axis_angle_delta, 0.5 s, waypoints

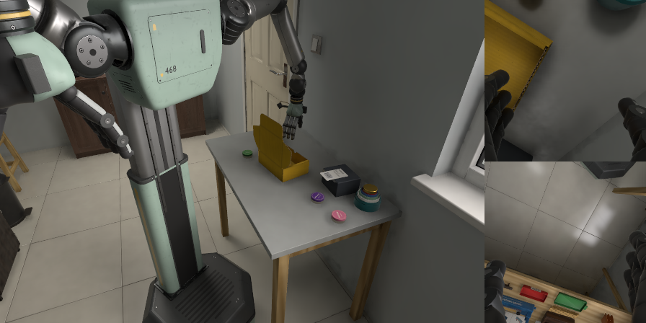R 411 -439 606, 0 0 -100, 0 100 0, 126, tips 0 -75 145, 23 74 147, 0 74 147, -23 74 147. L 104 648 140, 0 0 -100, -11 99 0, 116, tips 0 68 145, 23 -66 147, 0 -66 147, -23 -66 147. Base. Camera 770 -519 788, -56 64 -53, 77 64 -3

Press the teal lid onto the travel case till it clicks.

right position: 0.0 0.0 0.0; rotation: 0.35 -0.93 -0.09 0.1
left position: -15.3 5.5 -1.2; gripper: 11.6; thumb: 0.0 -0.1 0.0; index: 0.0 0.0 0.0; middle: 0.0 0.0 0.0; ring: 0.0 0.0 0.0
base: 0.0 0.0 0.0
